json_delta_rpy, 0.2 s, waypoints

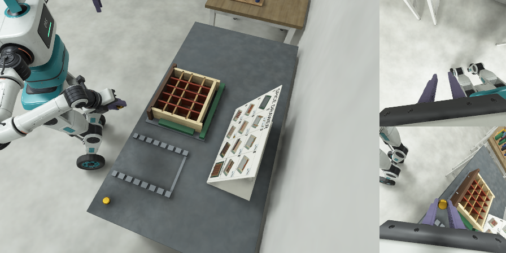R 426 -380 169, 35 41 -84, 91 4 40, 29. L 331 301 196, 0 0 -100, -9 -100 0, 34. Base. Camera 624 -1028 1021, 9 50 -86, 99 -17 0

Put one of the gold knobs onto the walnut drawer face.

{"right": {"position": {"x": 41.2, "y": 64.0, "z": -10.0}, "rotation": {"roll": 10.0, "pitch": -11.6, "yaw": 5.1}, "grip": 0.00}, "left": {"position": {"x": 0.1, "y": 0.0, "z": 0.4}, "rotation": {"roll": 0.3, "pitch": 0.0, "yaw": 0.0}}, "base": {"forward": 0.2, "left": -0.1, "turn_left": 0.0}}
